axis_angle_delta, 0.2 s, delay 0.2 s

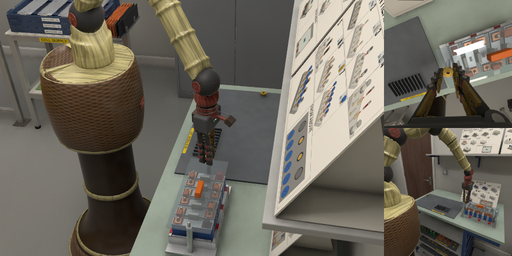R 526 -377 150, 0 1 -100, -35 -94 -1, 25. Base. Camera 707 -1544 1136, -16 79 -59, 99 16 -4

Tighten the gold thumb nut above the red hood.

position: 0.0 -0.1 -0.2; rotation: -0.71 0.19 0.68 0.3; gripper: 3.6
base: 0.0 0.0 0.0
